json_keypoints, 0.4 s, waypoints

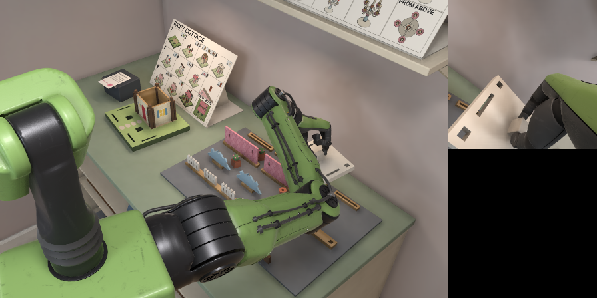R 386 -640 1093, -35 -18 -92, 2 -98 18, 9, tips 15 30 124, 15 63 125, 7 45 63, -10 43 56. Base. Camera -313 -16 1859, 69 -33 -64, -43 -90 1
{"arm": {"points": [428.2, -618.7, 1203.6, 385.6, -625.4, 1090.7, 386.3, -654.3, 1095.9], "thumb": [15.0, 29.6, 124.1], "index": [15.2, 62.9, 125.1], "middle": [6.6, 45.1, 63.3], "ring": [-10.5, 42.8, 55.5]}, "base": [0.0, 0.0, 0.000]}

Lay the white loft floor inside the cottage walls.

{"arm": {"points": [427.3, -614.9, 1260.2, 384.5, -626.8, 1148.2, 385.0, -646.5, 1151.9], "thumb": [16.2, 46.7, 119.1], "index": [17.7, 46.4, 119.3], "middle": [6.6, 45.1, 63.2], "ring": [-10.5, 42.9, 55.4]}}
